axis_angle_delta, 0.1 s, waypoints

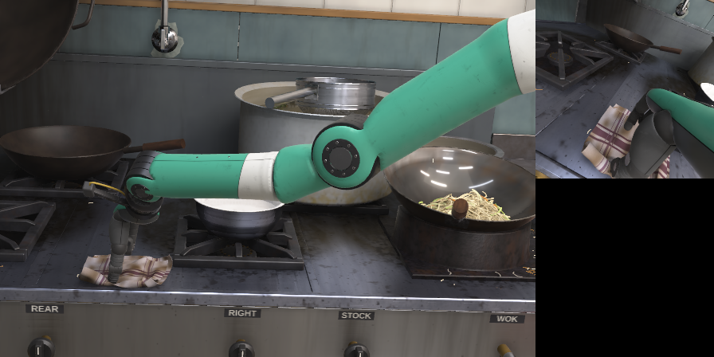R 864 165 822, 14 13 -98, 74 -67 2, 37, tips 22 18 154, 23 96 155, 9 54 90. Camera -270 1067 1442, 62 -73 -29, -75 -66 6

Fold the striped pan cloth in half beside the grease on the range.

position: 0.1 -0.2 1.4; rotation: -0.82 -0.01 0.57 0.5; gripper: 5.8; thumb: -0.2 -1.5 -0.1; index: -0.2 1.3 0.0; middle: 0.0 0.0 0.3
